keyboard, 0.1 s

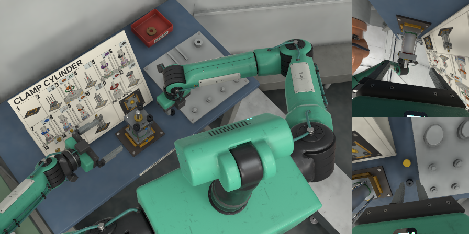R 43 1404 690, 0 100 0, 77 0 63, 31. L -167 1299 537, 72 21 66, -67 0 74, 110. Base. Camera 1436, 4 91 42, 100 -4 0

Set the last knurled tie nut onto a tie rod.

R> f1
